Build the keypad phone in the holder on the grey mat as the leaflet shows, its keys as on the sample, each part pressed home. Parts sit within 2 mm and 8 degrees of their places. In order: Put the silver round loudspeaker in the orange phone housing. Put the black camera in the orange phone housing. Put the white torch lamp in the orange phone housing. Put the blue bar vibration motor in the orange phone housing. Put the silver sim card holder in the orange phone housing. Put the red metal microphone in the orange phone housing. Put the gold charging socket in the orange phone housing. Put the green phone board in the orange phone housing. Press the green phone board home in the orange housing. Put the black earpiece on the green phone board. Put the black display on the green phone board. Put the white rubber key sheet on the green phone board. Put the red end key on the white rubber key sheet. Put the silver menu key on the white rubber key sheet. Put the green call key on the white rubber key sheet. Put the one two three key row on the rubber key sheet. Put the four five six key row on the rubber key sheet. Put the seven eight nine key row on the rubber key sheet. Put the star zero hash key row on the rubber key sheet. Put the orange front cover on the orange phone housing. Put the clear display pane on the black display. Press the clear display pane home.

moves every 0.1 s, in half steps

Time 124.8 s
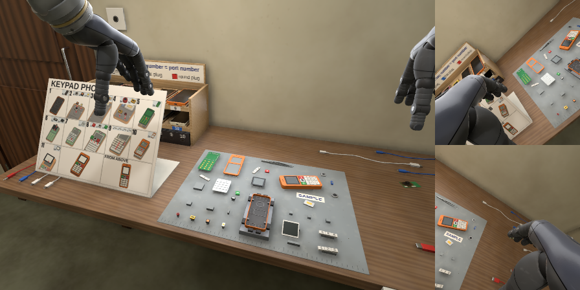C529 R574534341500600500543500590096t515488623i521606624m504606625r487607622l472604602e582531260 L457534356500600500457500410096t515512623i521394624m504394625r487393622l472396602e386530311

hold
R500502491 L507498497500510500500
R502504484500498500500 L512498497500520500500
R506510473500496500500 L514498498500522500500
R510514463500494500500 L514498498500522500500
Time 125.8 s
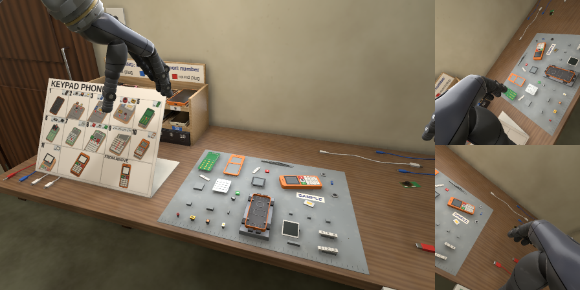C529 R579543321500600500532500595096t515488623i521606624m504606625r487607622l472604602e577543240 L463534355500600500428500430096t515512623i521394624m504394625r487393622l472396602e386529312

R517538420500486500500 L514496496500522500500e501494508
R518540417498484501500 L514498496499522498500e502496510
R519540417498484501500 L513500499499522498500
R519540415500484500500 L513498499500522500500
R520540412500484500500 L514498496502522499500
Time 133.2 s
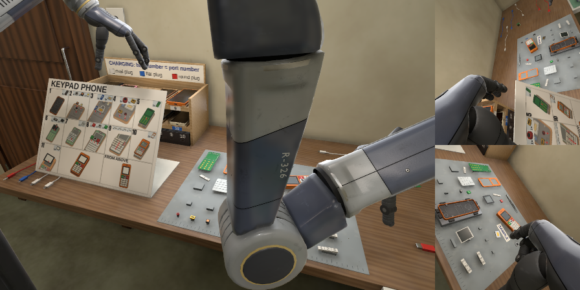C529 R565575337500600500478500598072t515488623i516605624m506543575r490540566l479539560e510559300 L434533418501600500401501486096t515512623i521394624m504394625r487393622l472396602e356523378

R505486514500502500500t500505501i499495501
R512476535500504500500t500512501i499489501
R522482558500504500500i500489501
R529496578500506500500t500511499i500487495
R532510587501506499500t500511493i500487488
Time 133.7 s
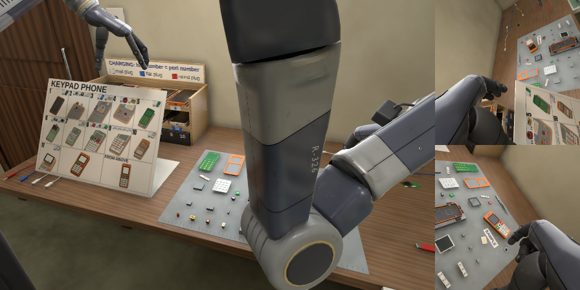C529 R571572352500600499482501598049t515502624i515589623m506543575r490540566l479539560e518558299 L434533418501600500401501486096t515512623i521394624m504394625r487393622l472396602e356523378

R529520587501506499500t500513486i501486483
R523530584501506499500t500512484i501489487
R522538579501508499500t501511488i502490493
R524548572501508499500t501512494i501490498
R524558567501506499500t501510498i500495500
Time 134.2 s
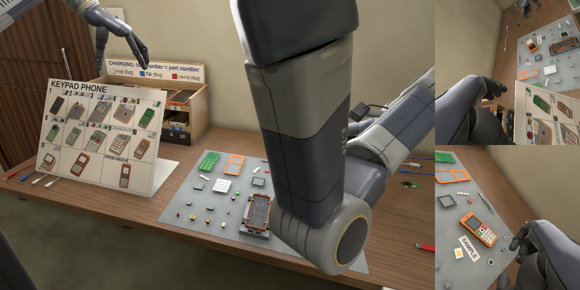C529 R577582375499600499488501599021t516521607i517570607m506543575r490540566l479539560e528556303 L434533418501600500401501486096t515512623i521394624m504394625r487393622l472396602e356523378

R519570558501506499500t501509499i500495500
R515580548501506499500t500499500i500499500e512496508
R512588535503506497500t500501499i501494498m500500498r500500498l500501498
R509588522503506497500t500499500i500498500m500500499r500500499l500500499
R504576510501506499500t500503500r501500500
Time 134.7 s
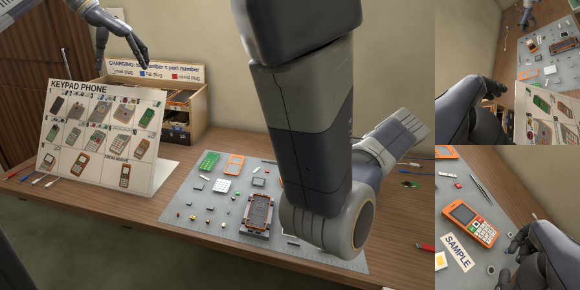C529 R581605386500600499493501600014t517526606i518566607m506543573r490540565l479539559e531554306 L434533418501600500401501486096t515512623i521394624m504394625r487393622l472396602e356523378

R503558503501506499500t500502500i500498500r500500501
R501538499t501508497i502491497m500500498r500500498l500501498
R499522499t500501500i500499500m500500501r499500500l500500501
R499510499i499503501r500500501
Rt500497502l500500501
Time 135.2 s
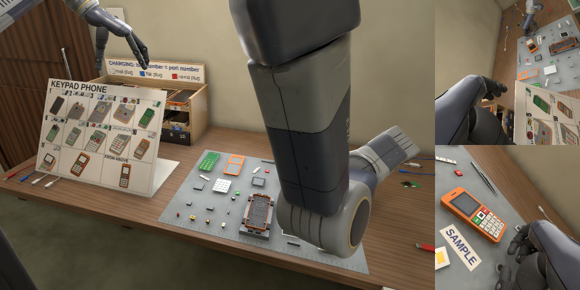C529 R582613386500600500495500600010t517529606i518565607m506543574r490540566l478539560e531555307 L434533418501600500401501486096t515512623i521394624m504394625r487393622l472396602e356523378

hold
hold
Rl501500500
hold
R499498496
hold
hold
R499498499
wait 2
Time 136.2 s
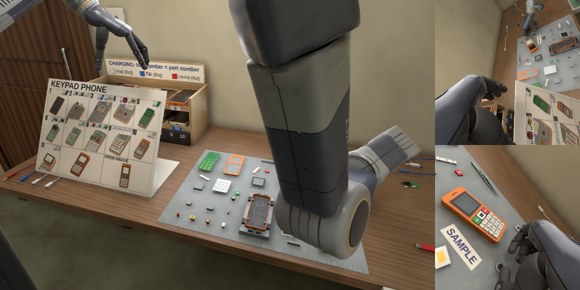C529 R581612386500600500495500600012t517528607i517566608m506543574r490540566l479539559e530555307 L434533418501600500401501486096t515512623i521394624m504394625r487393622l472396602e356523378

R500512497
R502524496
R500522497
R500512497
R499504499
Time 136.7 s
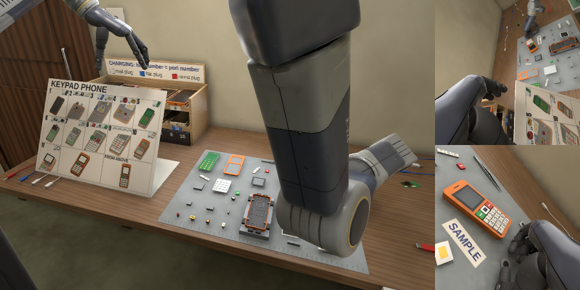C529 R582617386500600500495500600012t517528606i517566608m506543574r490540566l479539559e531555307 L434533418501600500401501486096t515512623i521394624m504394625r487393622l472396602e356523378

R499502499
hold
hold
hold
R500502497
hold
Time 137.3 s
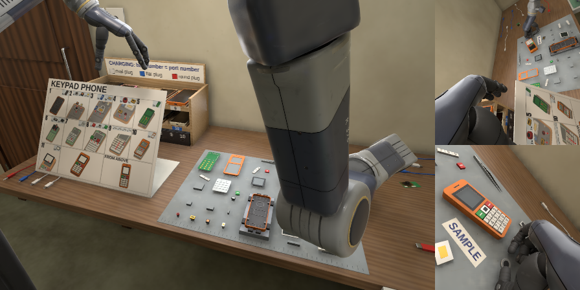C529 R582617385500600500495500600011t517528606i517566608m506543574r490540566l479539559e531555307 L434533418501600500401501486096t515512623i521394624m504394625r487393622l472396602e356523378

hold
hold
hold
hold
Rt501499501
hold
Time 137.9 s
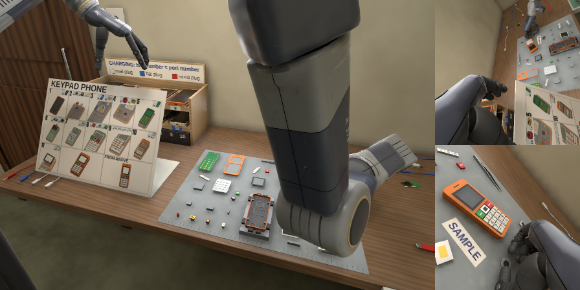C529 R582617385500600500495500600011t517528606i517566608m506543574r490540566l479539559e531555307 L434533418501600500401501486096t515512623i521394624m504394625r487393622l472396602e356523378

Rt501499502
Rt500499502
hold
hold
hold
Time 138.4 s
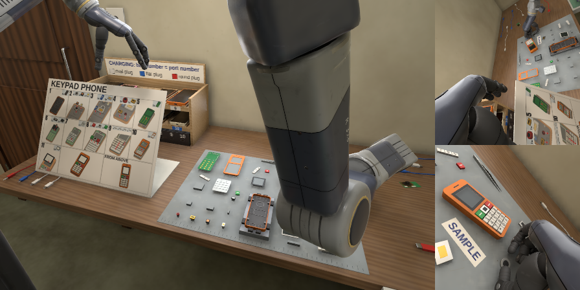C529 R582616385500600500495500600011t518529606i517566608m506543574r490540566l479539559e531555307 L434533418501600500401501486096t515512623i521394624m504394625r487393622l472396602e356523378

hold
Rt500498501
hold
hold
hold
Rt500498502
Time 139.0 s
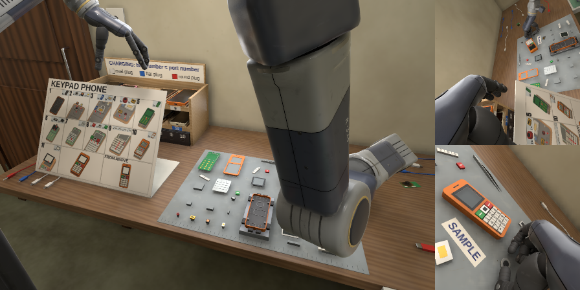C529 R582617386500600500495500600011t518528606i517566608m506543574r490540566l479539559e531555307 L434533418501600500401501486096t515512623i521394624m504394625r487393622l472396602e356523378

hold
hold
R497504497
hold
hold
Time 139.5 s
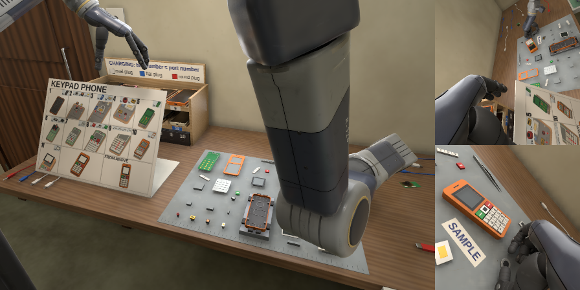C529 R582616386500600500495500600011t517528606i517566608m506543574r490540566l479539559e531555307 L434533418501600500401501486096t515512623i521394624m504394625r487393622l472396602e356523378

R497504497
Rt500504500i500495500
hold
Rt500504500
Ri500495500
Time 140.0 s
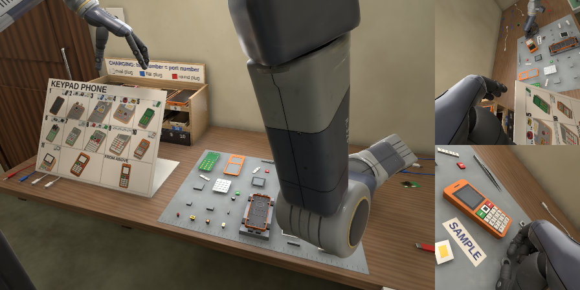C529 R582617385500600500495500600005t517532606i518562608m506543574r490540566l479539559e531555307 L434533417501600500401501486096t515512623i521394624m504394625r487393622l472396602e356523378

Ri500495500
Rt500501501
Rt501502501i501495500
Rt501503501i501495500
Rt500503501i500499500
